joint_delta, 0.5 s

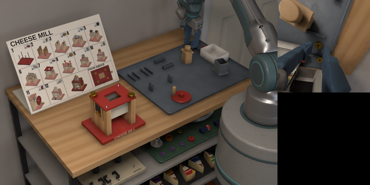R joints 18 60 69 3 46 68, 711 -212 53, 9 1 -100, 100 4 9, 34. Torso joints 269. Base. Camera -759 1073 1165, 67 -46 -59, -56 -83 1

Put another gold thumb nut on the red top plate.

R498510505494484511500 B500500500
